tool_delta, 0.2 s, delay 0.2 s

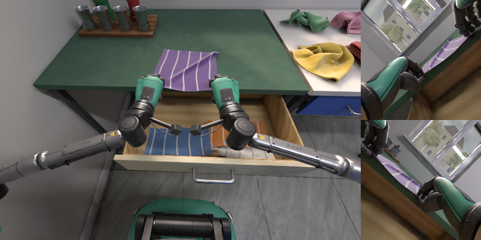R 114 370 353, 3 71 71, -15 -70 70, 6, tips 16 40 122, 21 62 126, 4 59 125, -12 56 122, -28 58 109. L -76 370 361, 3 70 71, -20 70 -69, 0, tips 16 -47 121, 20 -61 125, 4 -60 125, -12 -57 122, -28 -59 109. Base. Camera 1152, -1 85 52, 100 1 0

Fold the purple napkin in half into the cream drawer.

R501498497500500500494t500507498i500490498m500497499r500499500l500499500 L500501497499500500500t500501501i500504499m500502500r500502500l500503500 B500500500
